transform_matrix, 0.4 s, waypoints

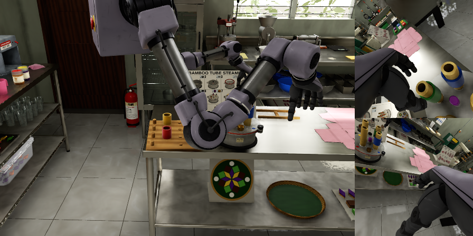R 481 -311 414, 0 0 -100, 82 57 0, 96, tips 15 -12 123, 26 105 124, 5 106 125, -16 106 122, -40 102 103. L 651 262 275, 0 0 -100, -92 39 0, 62, tips 15 -8 125, 24 -85 126, 5 -85 126, -11 -40 66, -27 -37 59. Base. Camera -158 -1032 806, 29 86 -43, 95 -32 0
right matrix: -0.571 0.821 -0.001 0.481 0.821 0.571 0.002 -0.311 0.002 0.001 -1.000 0.414; gripper: 0.096; thumb: 0.015 -0.012 0.123; index: 0.026 0.105 0.124; middle: 0.005 0.106 0.125; ring: -0.016 0.106 0.122; little: -0.040 0.102 0.103
left matrix: -0.385 -0.923 0.000 0.651 -0.923 0.385 0.000 0.262 0.000 0.000 -1.000 0.275; gripper: 0.062; thumb: 0.015 -0.008 0.125; index: 0.024 -0.085 0.126; middle: 0.005 -0.085 0.126; ring: -0.011 -0.040 0.066; little: -0.027 -0.037 0.059
base: 0.000 0.000 0.000

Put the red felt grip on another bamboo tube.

right matrix: -0.571 0.821 -0.001 0.481 0.821 0.571 0.002 -0.310 0.002 0.000 -1.000 0.413
left matrix: -0.626 -0.780 -0.008 0.575 -0.780 0.626 0.002 0.280 0.004 0.007 -1.000 0.301; thumb: 0.015 -0.009 0.125; index: 0.024 -0.086 0.126; middle: 0.005 -0.086 0.126; ring: -0.012 -0.040 0.065
